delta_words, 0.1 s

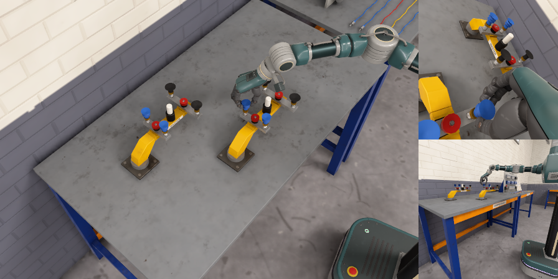R 109 1123 950, 0 100 -1, -100 0 -3, 22, tips 16 26 125, 24 64 125, 6 63 125, -10 43 56, -22 42 51. Base. Camera 2155, -1 82 58, 100 2 0

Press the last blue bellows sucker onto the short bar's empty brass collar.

R left 1 down 2 close 16t503533487i497484494m499484492r500499501l501499501 B500500500
